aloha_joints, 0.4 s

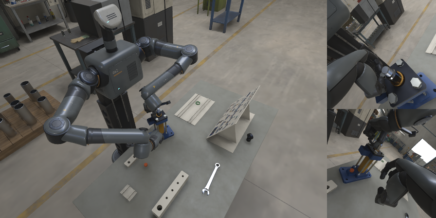R joints 57 75 -73 112 137 -50 -82, 435 -124 974, -7 27 -96, -22 94 28, 11, tips 17 27 107, 26 66 109, 6 44 75, -13 40 66. L joints 86 36 -90 123 119 -85 -108, 280 20 993, -1 1 -100, 90 -43 -2, 5, tips 17 -31 107, 25 -61 109, 6 -44 72, -13 -40 65. Torso joints 756. Base. Camera 884 -541 1839, -48 53 -70, 78 63 -6
[1.494, 0.624, -1.565, 2.143, 2.075, -1.481, -1.884, 0.05, 0.017, -0.031, 0.107, 0.025, -0.061, 0.109, 0.006, -0.044, 0.072, -0.013, -0.040, 0.065, 0.999, 1.304, -1.282, 1.950, 2.396, -0.876, -1.435, 0.12, 0.017, 0.027, 0.107, 0.026, 0.066, 0.109, 0.006, 0.044, 0.075, -0.013, 0.040, 0.066, 0.756, 0.000, 0.000, 0.000]

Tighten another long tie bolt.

[1.495, 0.619, -1.584, 2.134, 2.070, -1.459, -1.881, 0.11, 0.017, -0.028, 0.108, 0.026, -0.066, 0.109, 0.006, -0.044, 0.075, -0.013, -0.040, 0.066, 0.997, 1.302, -1.282, 1.947, 2.395, -0.876, -1.438, 0.12, 0.017, 0.027, 0.107, 0.026, 0.066, 0.108, 0.006, 0.044, 0.075, -0.013, 0.040, 0.066, 0.757, 0.000, 0.000, 0.000]
